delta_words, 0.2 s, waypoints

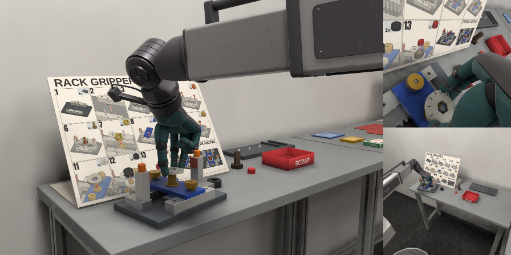R -41 198 711, -1 100 -8, 40 8 91, 38, tips 15 17 122, 24 71 123, 6 71 123, -8 29 65, -17 31 57. Camera 280, 0 16 99, 100 1 0

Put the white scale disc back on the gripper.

R right 1 down 4 away 1 tipnear 2 tipleft 1 close 15t502524494i499489498m500489496r500500498l501499501
